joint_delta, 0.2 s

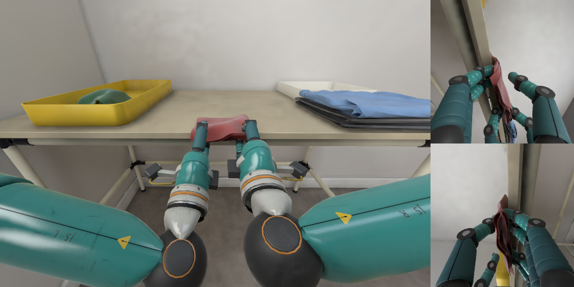R joints 64 36 -86 111 -56 -98 -79, 505 -67 10, 100 -1 10, 10 0 -100, 1, tips 0 -10 147, 12 8 148, -12 7 147. L joints 64 30 -89 100 -67 -96 -83, 503 29 10, 96 -7 27, -28 -14 95, 20, tips 0 19 146, 12 -18 146, -12 -18 146. Torso joints 385. Base. Head 0 29. Camera 187 0 156, 88 0 -48, 0 -100 0

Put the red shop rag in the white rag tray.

R500500500500500500500499t500516493i500487494m500489495 L506501477465456500497501t500500500i500500500m500500500 B500500500 E500500
